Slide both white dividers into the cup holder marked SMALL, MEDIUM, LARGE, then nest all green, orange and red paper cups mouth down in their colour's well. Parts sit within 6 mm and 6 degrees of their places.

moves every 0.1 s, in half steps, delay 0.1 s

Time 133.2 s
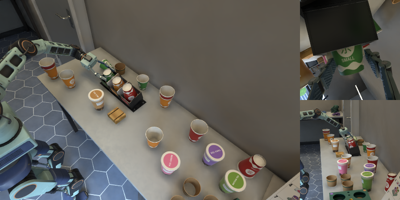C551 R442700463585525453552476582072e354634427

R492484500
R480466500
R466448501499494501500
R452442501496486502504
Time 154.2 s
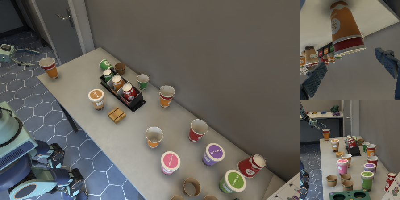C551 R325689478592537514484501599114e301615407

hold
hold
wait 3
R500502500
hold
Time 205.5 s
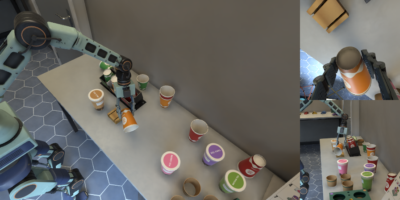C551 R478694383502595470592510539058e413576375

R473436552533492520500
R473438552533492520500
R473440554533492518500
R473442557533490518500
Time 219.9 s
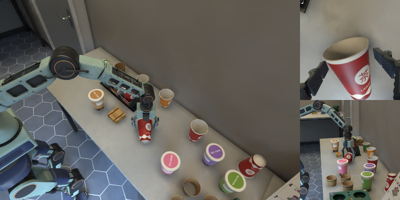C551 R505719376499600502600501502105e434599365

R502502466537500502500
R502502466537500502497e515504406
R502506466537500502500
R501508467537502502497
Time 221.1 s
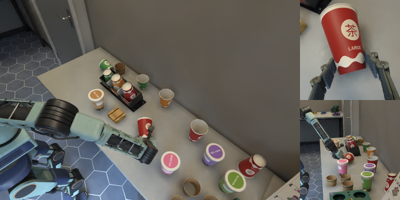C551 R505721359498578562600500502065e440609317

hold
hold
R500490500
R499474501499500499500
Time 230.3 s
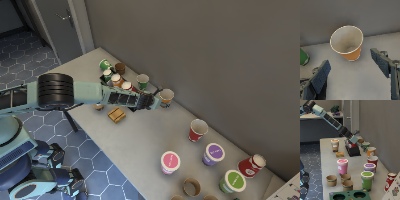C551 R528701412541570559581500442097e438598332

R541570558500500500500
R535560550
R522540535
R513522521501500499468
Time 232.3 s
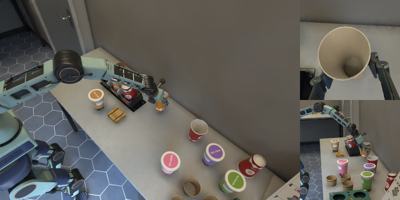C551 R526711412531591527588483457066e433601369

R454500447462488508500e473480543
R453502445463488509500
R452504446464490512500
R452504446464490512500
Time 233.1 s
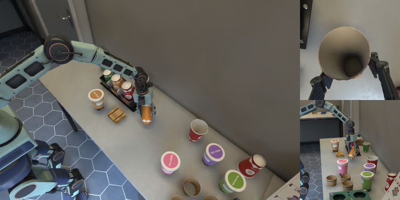C551 R505712389515597481597482483066e423597384

R458510451465488516500
R461512457465490516500
R464514460466490518500
R471516467468490516500
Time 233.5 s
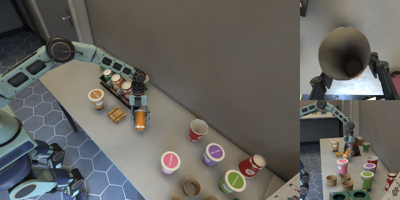C551 R496715379505590458600492495066e421603390

R480518478472490515500
R487520488476492513500
R494520494486496509500
R499516499
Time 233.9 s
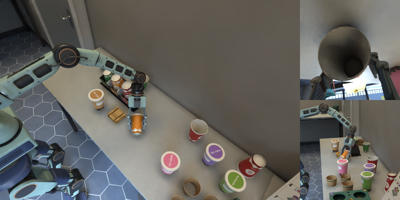C551 R493718376500583444600501501066e422611393

hold
hold
hold
R500500500500500500525
R500498500501500499500
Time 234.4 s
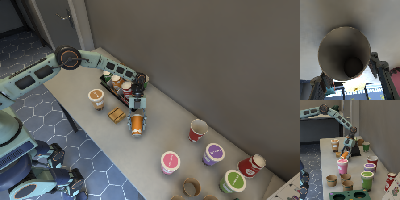C551 R493720376500582443600501501066e423614393

R500498497508500500500
R498500496518500501500
R501502493527500501500
R501500493533500501500
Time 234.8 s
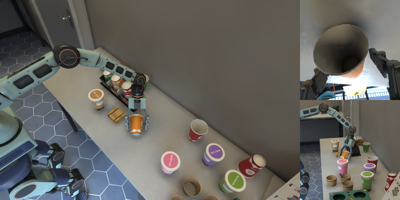C551 R493720375500587451600501502091e424607389

R500498492537500502500
R501498490537500502500
R501500490535500501500
R501500490537500502497
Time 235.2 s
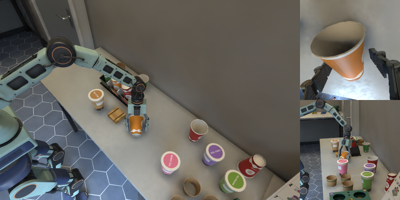C551 R493720373499597476600501502091e427595375

R500500492537500502507
R500500492537500502506e518476418
R500500492537500502500
R503502491537502502500
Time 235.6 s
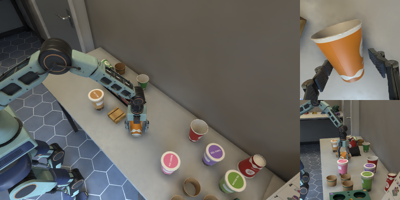C551 R493720372499600503600501503086e431589357

R501502490537502502500
R498504490535500501500
R500504492535500501500
R500506492537500502500
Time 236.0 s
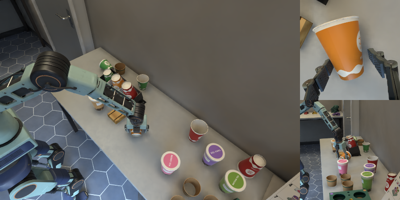C551 R493720370499595530600501502086e434591336

R501504493531500502503
R501502496524500501471
R501500499514500500500
R499504499
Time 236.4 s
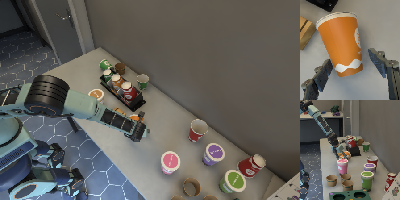C551 R494721369498588548600501502086e436595324

R499502499
hold
hold
hold
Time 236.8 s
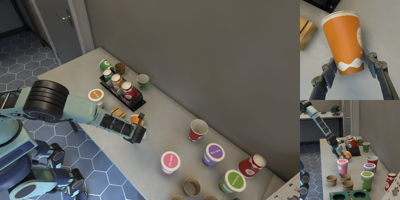C551 R494721369498587550600501502061e436596322

R500490500
R499474501499500499500
R496446507487496490500
R492426514477492484500
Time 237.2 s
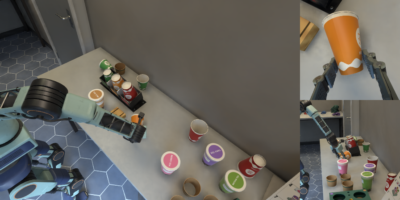C551 R493718369499587550600500502058e435594323

R485414524473490479500
R478412532471488478500
R474410542470488477500
R470412549470488477500
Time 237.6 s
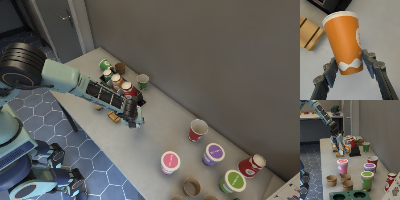C551 R490698374511595530598485512058e418569340

R469414550470490479500
R466414553470490479500
R463418559470490479500
R463422559470490479500
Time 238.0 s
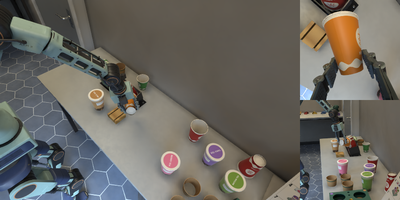C551 R483680385526596510593473525058e397557357

R463426559470490479500
R463428562470490477500
R460430565470488477500
R460434565470488477500
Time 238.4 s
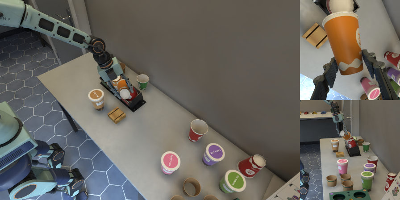C551 R475663399542591492585465539058e380552366

R462442560470490477500
R463448562470490477500
R462454563468490478500e463512550
R463460562470490477500
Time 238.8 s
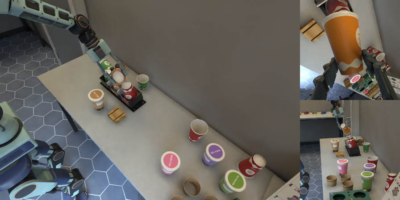C551 R466650412557578477575461554058e371553374

R465468560470490477500
R463478559470490477500
R466490556470490477500
R469502553470490477500
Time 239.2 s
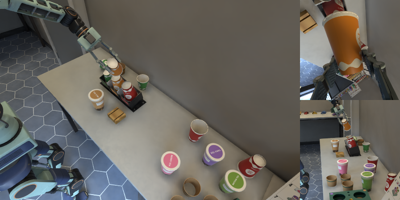C551 R460644424570563467565463566058e366557383

R473518549471490478500
R477536542471490478500
R484560531471490478500
R488576524474490481500
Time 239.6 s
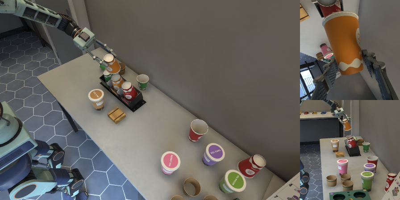C551 R453649435583540461552470580058e360572402

R496570516483492486500
R502548507491496492500
R503524500
hold
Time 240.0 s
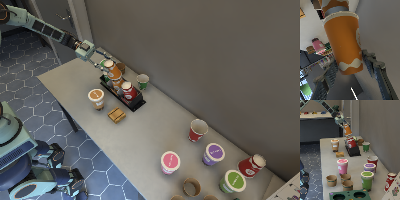C551 R452662438588527460546476585058e358583411

hold
hold
R500502500
R501510501
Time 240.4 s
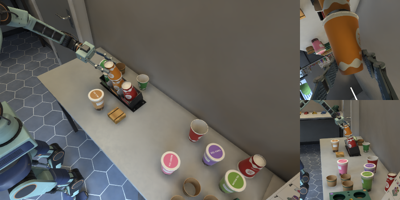C551 R452662438588527461546476585058e358582411

R503526506
R507548510
R512570514
R515582517
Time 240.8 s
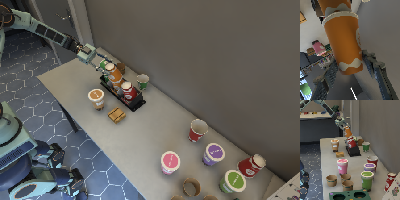C551 R454670439588527460546476585058e360590416

R513580515
R512568514501500501505
R509554511
R506538508
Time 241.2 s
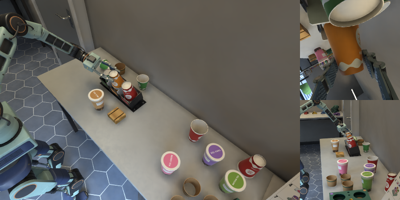C551 R456686443587528460547476585062e363603421

R504518501
R501508501
R501506501
R501506501499500501512
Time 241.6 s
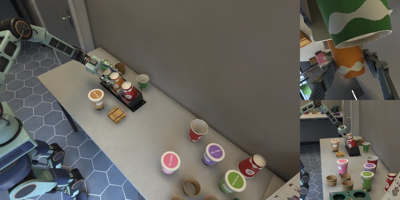C551 R457690443587528460546476585064e363605422

hold
hold
hold
R500500500
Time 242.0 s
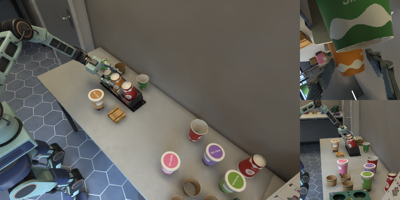C551 R457691443587528460547476585076e364605422

hold
hold
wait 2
R492484500
R480466500
